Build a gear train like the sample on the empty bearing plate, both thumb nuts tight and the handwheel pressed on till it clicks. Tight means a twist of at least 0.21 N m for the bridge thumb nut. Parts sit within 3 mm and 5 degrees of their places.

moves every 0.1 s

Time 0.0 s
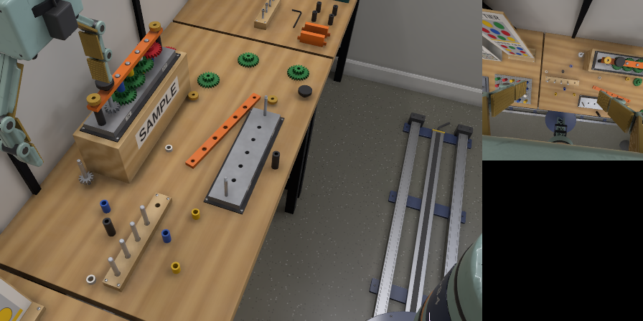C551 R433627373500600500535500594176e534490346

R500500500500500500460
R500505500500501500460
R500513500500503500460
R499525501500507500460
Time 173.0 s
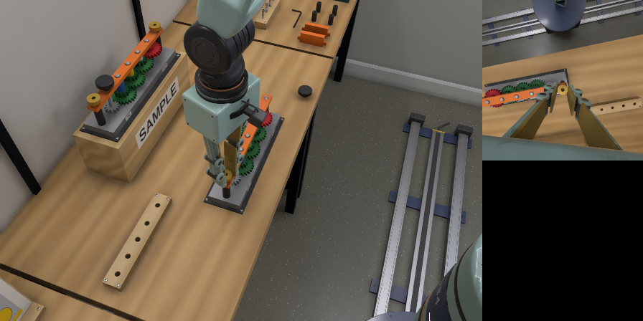C551 R490691396500600500436500423027e531499373

R500500500500534500500
R500500500500541500500
R500500499500541500500
R500500499500541500500
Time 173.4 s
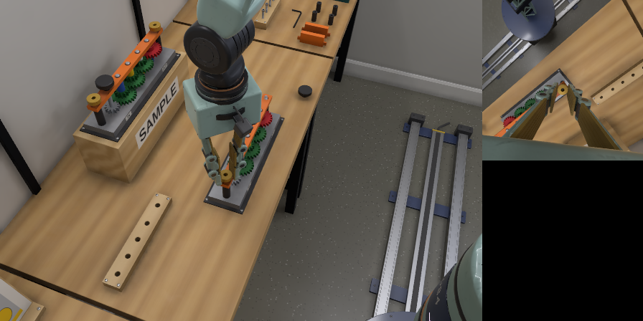C551 R490692396500600500405500469027e531499373

R500500499500541500500
R500500500499542500500
R500500500499541500500
R500500500500541500500
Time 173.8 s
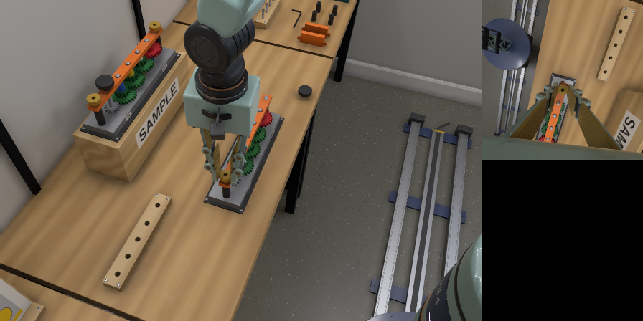C551 R490692396500600499405500530027e532499373

R500500499501541500500
R499500499500541500500
R500500500499541500500
R500500500499542500500
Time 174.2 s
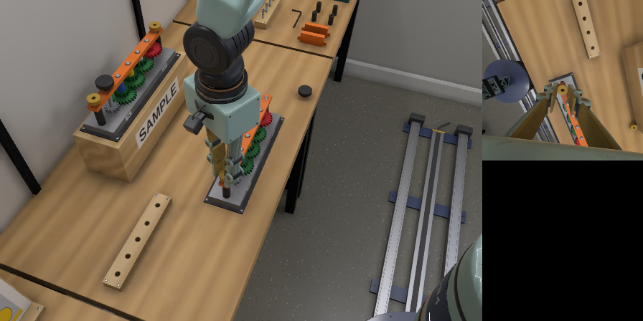C551 R490692396500600500440500580026e531499373

R500500500500542500500
R500500500500541500500
R500500500500541500500
R500500500500541500500
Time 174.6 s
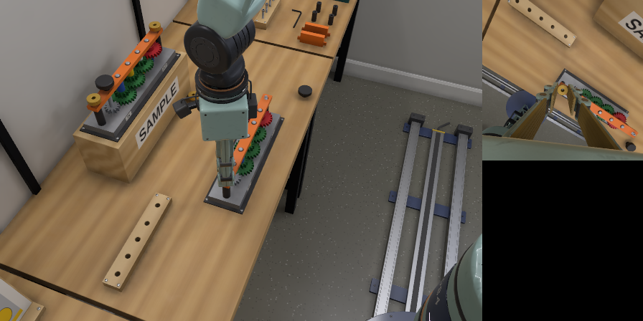C551 R490692396499600500499500600026e531499373

R500500500500541499500
R500500500500541500500
R500500500500541501500
R500500500500541500500
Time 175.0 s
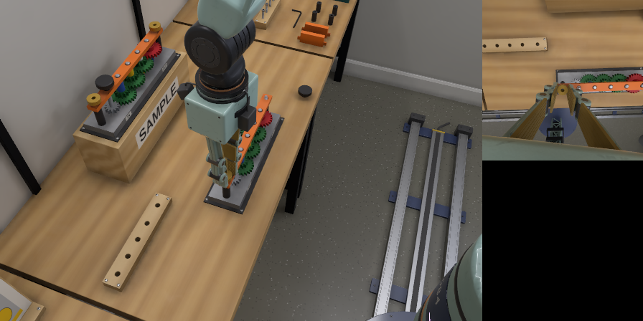C551 R490692396499600500557500582026e531499373

R500500500499541499500
R500500499500541500500
R500500499501542501500
R500500499500541500500
